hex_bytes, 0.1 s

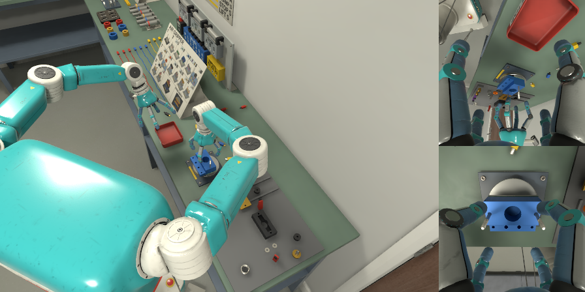R -28 938 740, 0 100 1, -30 0 -95, 85, tips 0 -49 123, 49 0 123, 0 49 123, -49 0 123. L -228 889 867, 37 90 -25, -14 32 94, 126, tips 0 73 123, 73 0 123, 0 -73 123, -73 0 123. Base. Camera 1057, 2 77 63, 100 -3 0

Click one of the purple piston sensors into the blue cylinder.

7FF8057EB800800800539800800800800800800800800800800800800800800800800800800000800800800800800800800800800800800800800800800
